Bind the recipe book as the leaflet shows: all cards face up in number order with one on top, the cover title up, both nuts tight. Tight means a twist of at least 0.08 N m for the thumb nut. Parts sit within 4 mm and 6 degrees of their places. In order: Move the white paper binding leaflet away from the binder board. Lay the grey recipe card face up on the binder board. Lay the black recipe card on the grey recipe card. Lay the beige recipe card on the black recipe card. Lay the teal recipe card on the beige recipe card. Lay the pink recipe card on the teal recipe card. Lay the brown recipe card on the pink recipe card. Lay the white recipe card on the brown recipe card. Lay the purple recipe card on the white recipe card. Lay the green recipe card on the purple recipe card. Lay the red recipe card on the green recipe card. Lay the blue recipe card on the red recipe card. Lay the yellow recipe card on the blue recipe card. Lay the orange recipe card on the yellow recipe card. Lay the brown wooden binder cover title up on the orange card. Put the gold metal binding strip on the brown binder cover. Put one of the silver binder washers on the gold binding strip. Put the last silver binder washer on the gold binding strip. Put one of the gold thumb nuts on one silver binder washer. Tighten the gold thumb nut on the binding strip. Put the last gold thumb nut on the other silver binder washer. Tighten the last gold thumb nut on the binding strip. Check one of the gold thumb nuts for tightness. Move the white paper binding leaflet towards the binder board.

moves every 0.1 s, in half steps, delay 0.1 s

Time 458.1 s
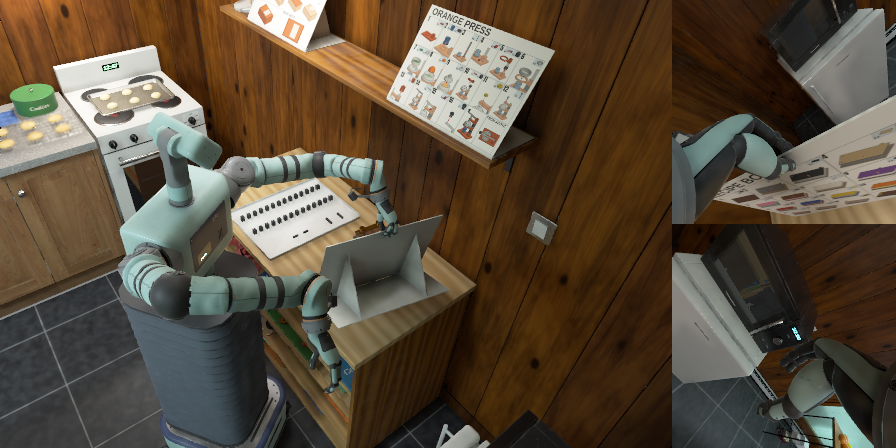C540 R504745409477595482560499420055t513506605i518573605m504574606e430683412 L548755542494600505427492568000t509467604i519460605m504455606e495739611

L465496519500466500500
L465496519500464500500
L465496519500464500500
L465496519501464502500
L465498519501464502500
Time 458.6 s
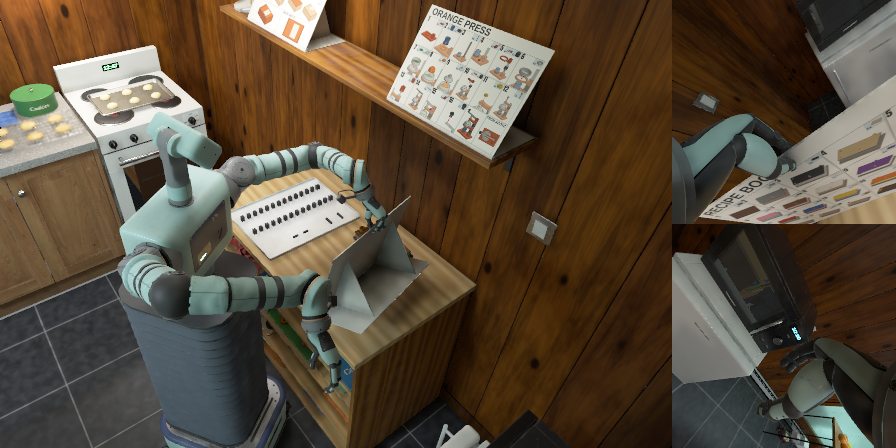C540 R504745409477595482560499420055t513506605i518573605m504574606e430683412 L539755547493600503409493541000t510467604i519459605m504456605e490734619

L463496518500464500500
L463496518500464500500t508475489m500512493
L463496518498464501500
L465496519498464501500
L465496519501464502500m497510494
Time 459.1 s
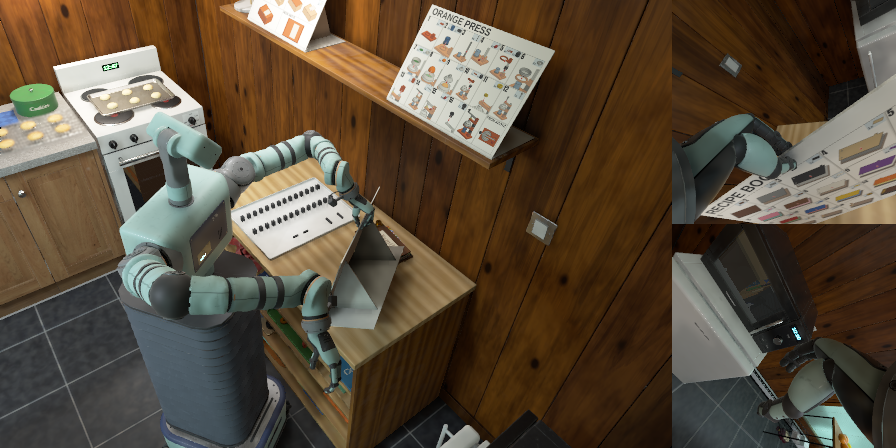C540 R504745409477595482560499420055t513506605i518573605m504574606e430683412 L529756552493600500401493507000t511467604i519459605m508456605e486726624

L465496519501464502500
L463496518500462500500
L463496518500462500500t508476488m496512493
L465496519501464502500
L463498518501464502500
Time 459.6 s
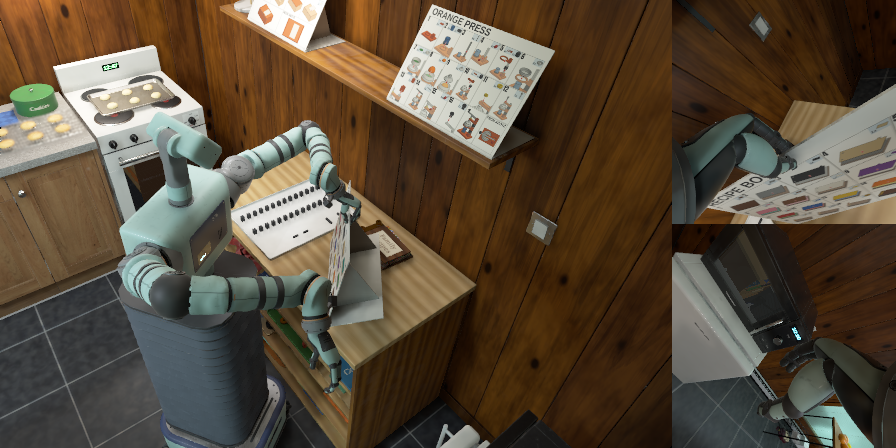C540 R504745409477595482560499420055t513506605i518573605m504574606e430683412 L521756557493600497403493476000t511467604i520459605m508455605e484717626

L465498519500464500500
L466498518500466500500
L468500514501468502500
L473504511501472502500e496450491
L477510510501478502500e486422485
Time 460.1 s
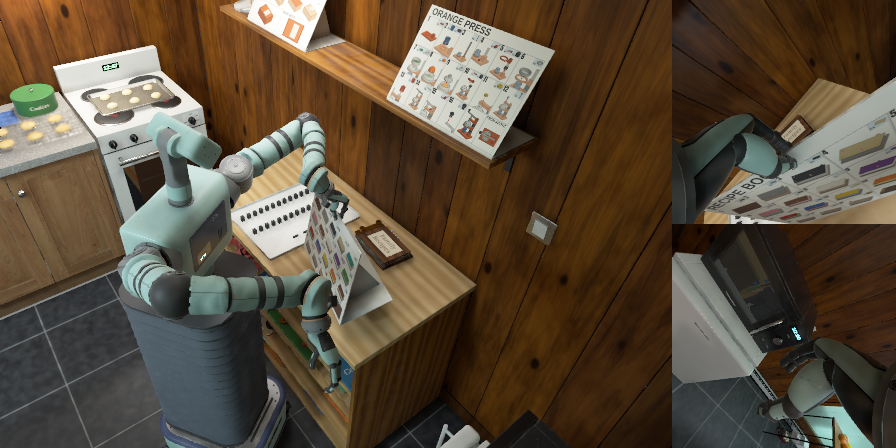C540 R504745409477595482560499420055t513506605i518573605m504574606e430683412 L511757563495600495418493443000t511466604i520459605m508455605e483710625

L483514508500486500500e486434485
L489520506500492500500t508476488m496513492e493456485
L494524502e502476486
L498526501e508490487
L500528503498500501500e507502492
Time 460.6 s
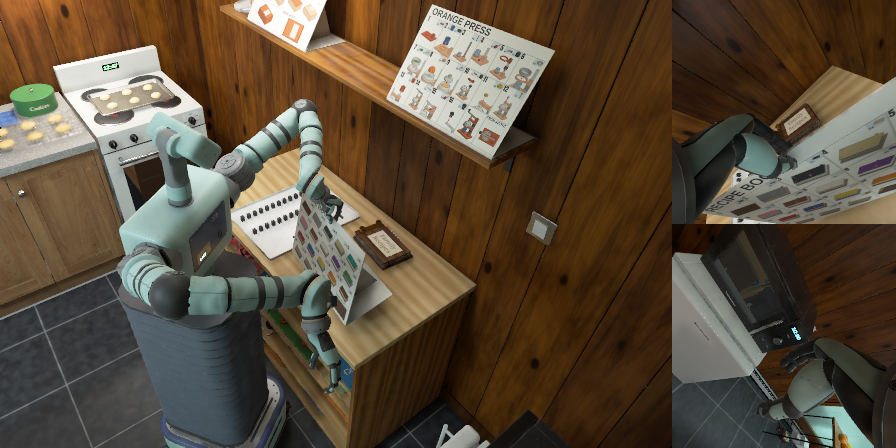C540 R503745408477596482560499420055t513506605i518573605m504574606e430683412 L508763565495600495426493433000t512466604i520458605m507456605e481696621

L502526503e508512497
L508524507498500501500
L511522512497500502500
L518518517497500502500t509476488i497512495m497514492
L523514520496500505500
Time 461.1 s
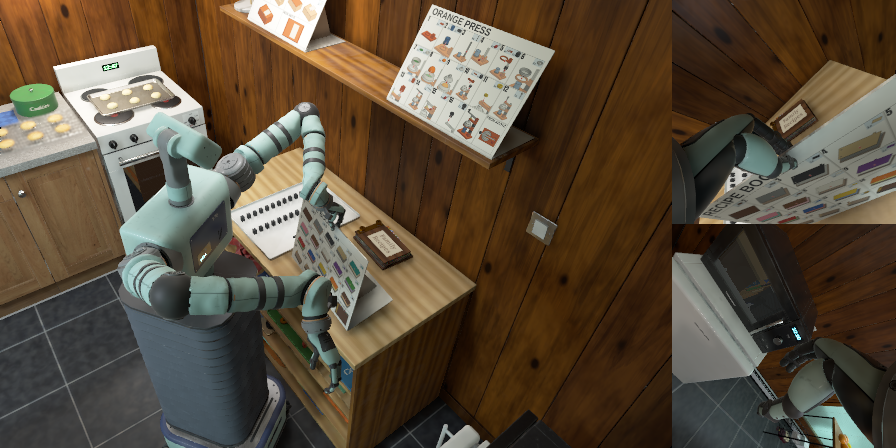C540 R504745408477596482560499420055t513506605i518573605m504574606e430683412 L510772566493600493426490433000t512466604i520458605m507456605e482699622

L529512521495500506500
L530512523492500506500
L529516525492500506500
L529516525493500508500
L528518524493500508500
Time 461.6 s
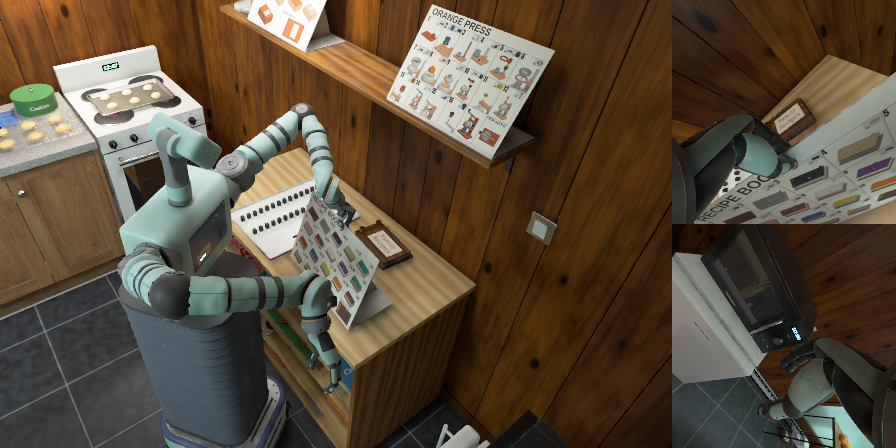C540 R503745408477596482560499420055t513506605i518573605m504574606e430683412 L517776571488599488427483434000t512467604i518458605m505456605e479703627

L525518523493500508500
L520514520493500508500
L515512516494498505500
L510508510497498502500
L504504505498500501500
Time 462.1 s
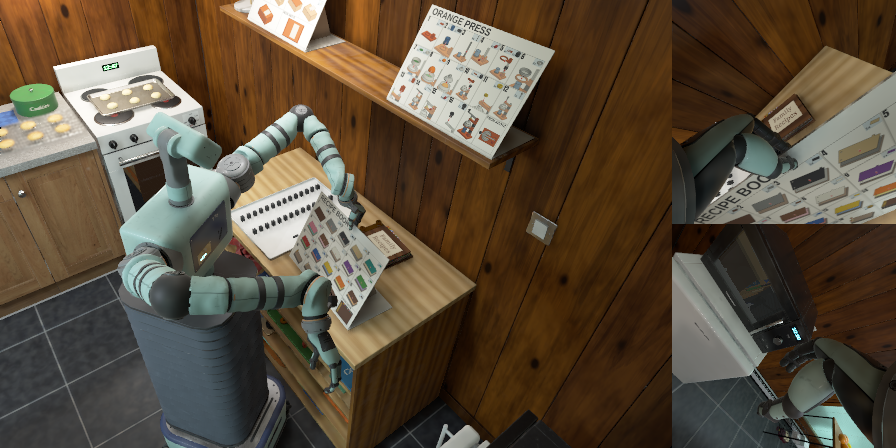C540 R504745409477595482560499420055t513506605i518573605m504574606e430683412 L526781578480596481429472435000t512467604i518458605m505456605e478705629

L501500502
Li499510496m499512493
hold
hold
L500500500500500500500
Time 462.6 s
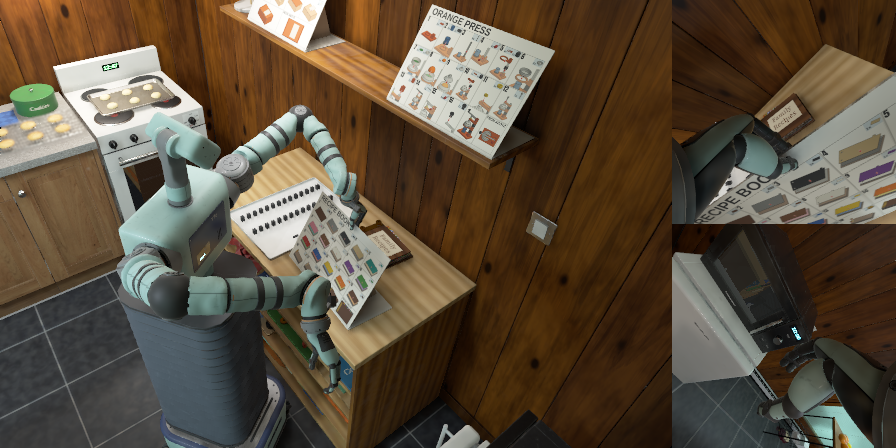C540 R503745408477596482560499420055t513506605i518573605m504574606e430683412 L526781578479596480429471436000t512468604i520459605m507457605e478705629

Lm497513492
hold
hold
L498496501500500500500m499512493
L498496501
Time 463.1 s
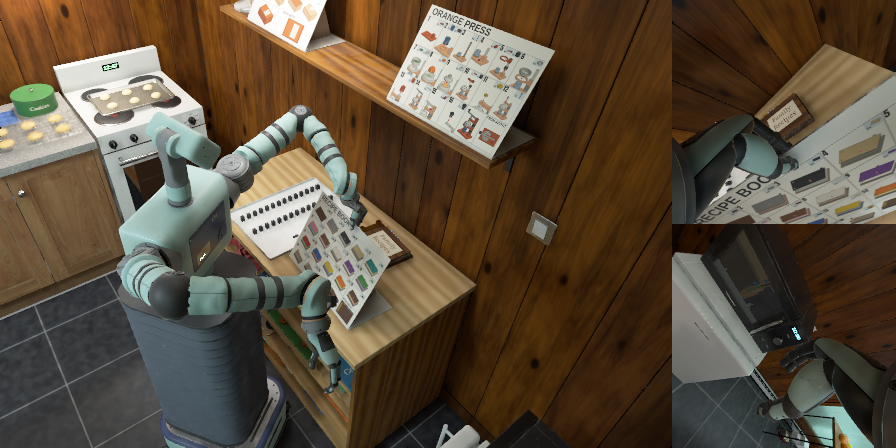C540 R503745408477596482560499420055t513506605i518573605m504574606e430683412 L527781578478595480429470436000t512468604i520459605m504457605e478705629

hold
hold
hold
L497496500500500500500
hold
hold
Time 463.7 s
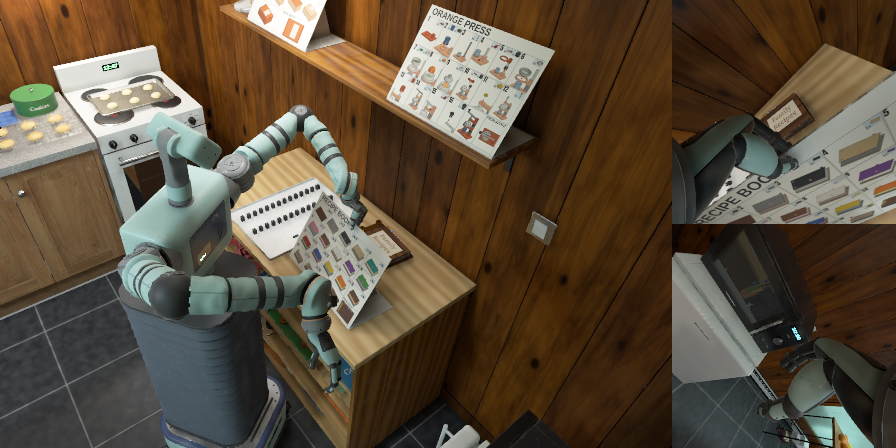C540 R504745409477595482560499420055t513506605i518573605m504574606e430683412 L527781578478595479429470436000t513468604i520458605m505457605e478705629

hold
Lt507479491i497508497m499510494
Lt503492497i499503499m500504498
Lt500501500i500499500m501500500
Lt500501500m502499500
Lt500502500i500498501m501498500
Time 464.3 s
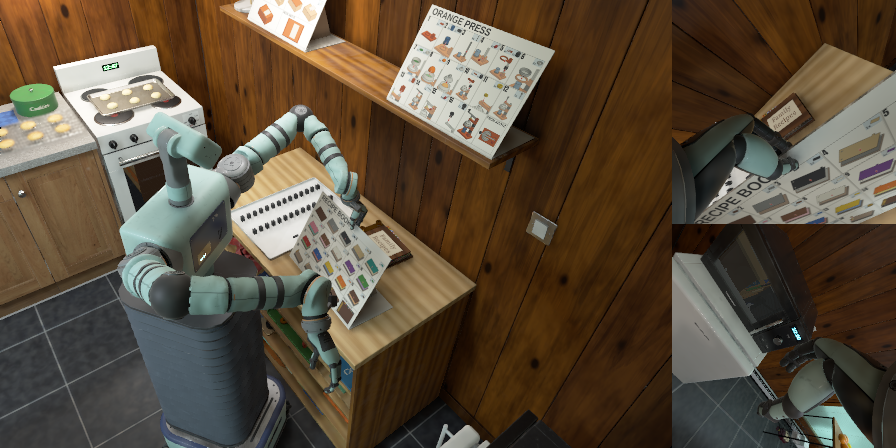C540 R504745409477595482560499420055t513506605i518573605m504574606e430683412 L527781579478595479429470436000t512469605i520458606m505456605e477705629

Lt501501500i500496501m500497500
Lt501504500i501493500m500495500
Lt501510500i500485500m500490500
Lt500514500i500481498m500486500
Lt500511500i500484499m501487500
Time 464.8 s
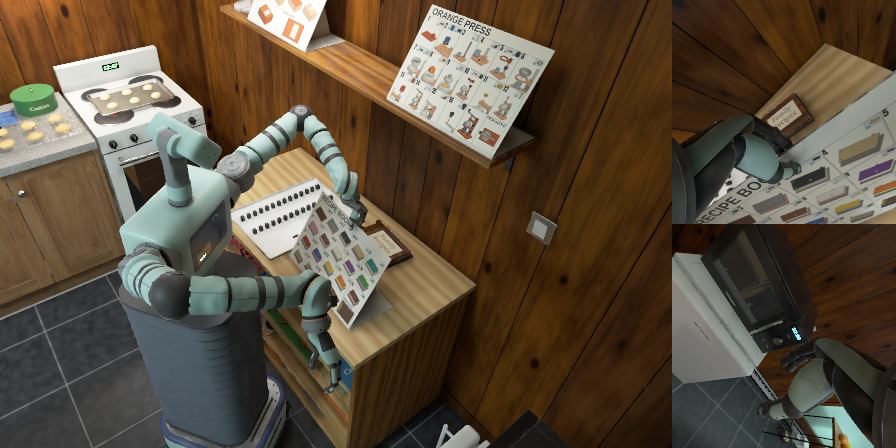C540 R504745409477595482560499420055t513506605i518573605m504574606e430683412 L527781579478595479429470436015t513476605i520449606m505448605e477705629

Lt500506500i500492500
hold
hold
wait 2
L497494500
L500490500502500499500
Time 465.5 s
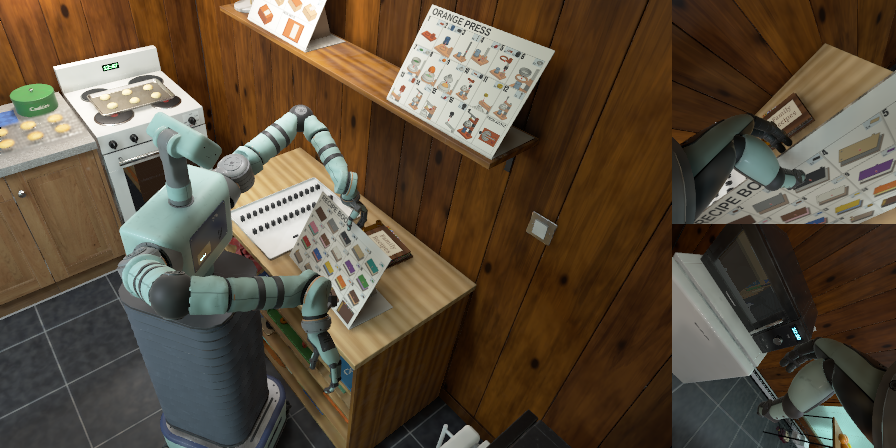C540 R504745409477595482560499420055t513506605i518573605m504574606e430683412 L527781579478595479429470436034t513484605i520437606m506437605e478705629

L502478503
L504466505
L500458510500502497500
L493454518504504495500t500501500i500499500m500499500
L480456523507510490500t500505500i500494500m500494500
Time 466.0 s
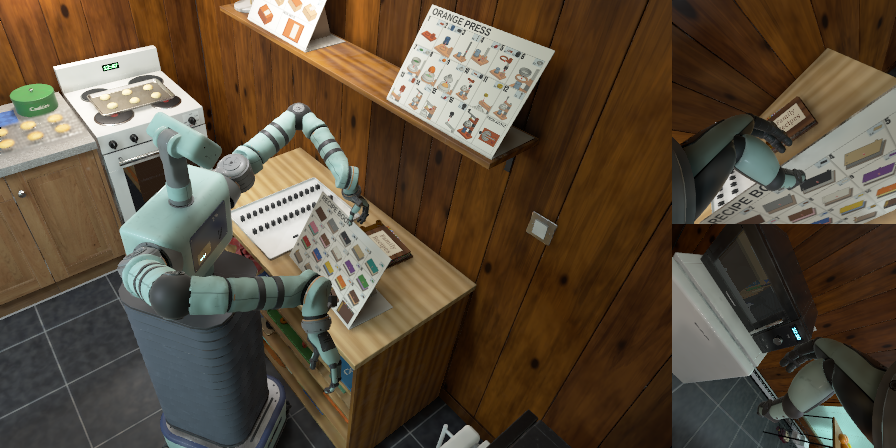C540 R504745409477595482560499420055t513506605i518573605m504574606e430683412 L528774580479596480429471436034t513484605i520437606m506437605e475704630

L468458527509516486500
L456462531512520483500
L445466534515524481500
L447472533514522482500
L455476527511518484500
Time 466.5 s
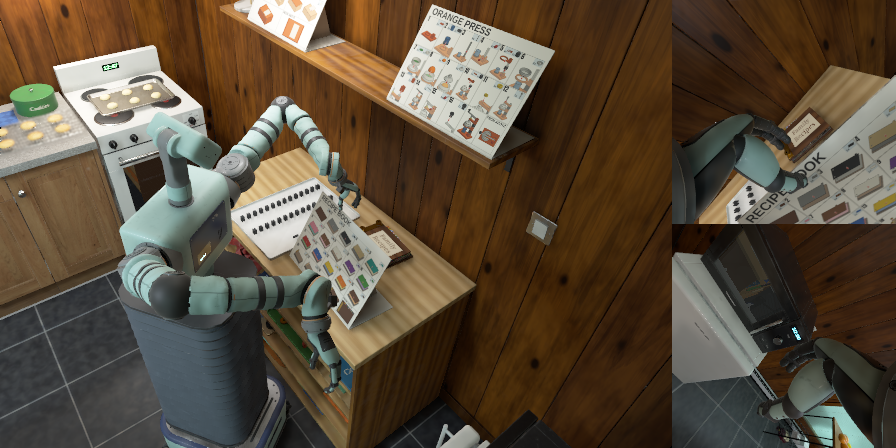C540 R503745409477595482560499420055t513506605i518573605m504574606e430683412 L519764588491599493416489447045t513489605i520432606m506432605e460703639

L467482520509514488500
L480488513507510492500
L489494506
hold
hold
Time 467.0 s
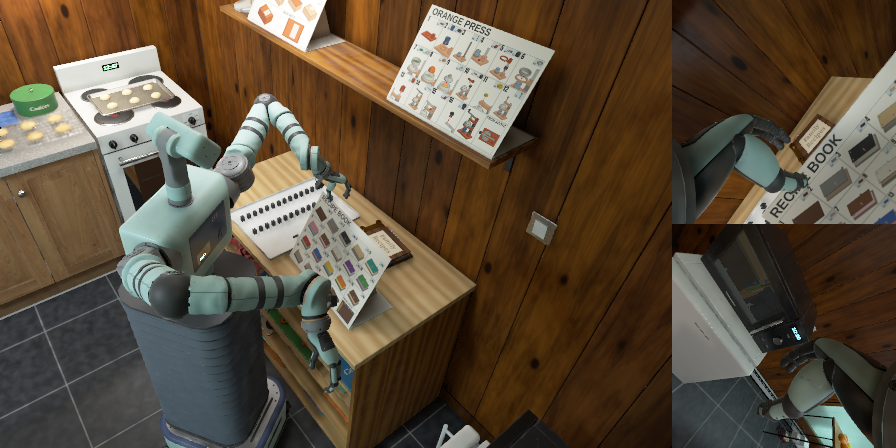C540 R503745409477595482560499420055t513506605i518573605m504574606e431683412 L512761594501600500410501457045t513489605i520432606m506432605e447704644

hold
L497496500
hold
hold
hold
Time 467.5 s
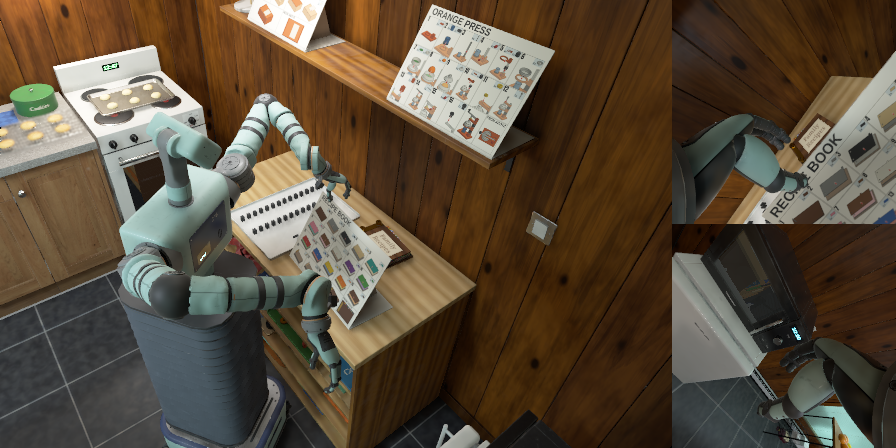C540 R503745409477595482560499420055t513506605i518573605m504574606e430683412 L512761594501600500410501457045t513489605i520432606m506432605e447704644

hold
hold
hold
hold
hold
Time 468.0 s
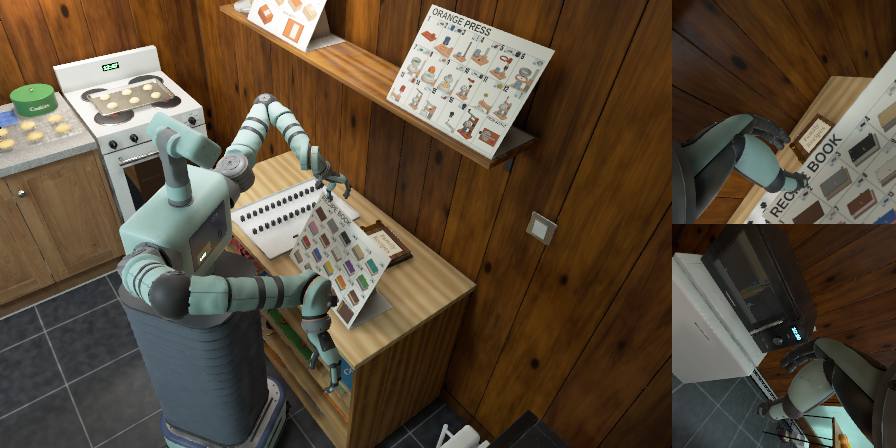C540 R504745409477595482560499420055t513506605i518573605m504574606e430683412 L512761594501600500410500457045t513489605i520432606m506432605e447704644

done
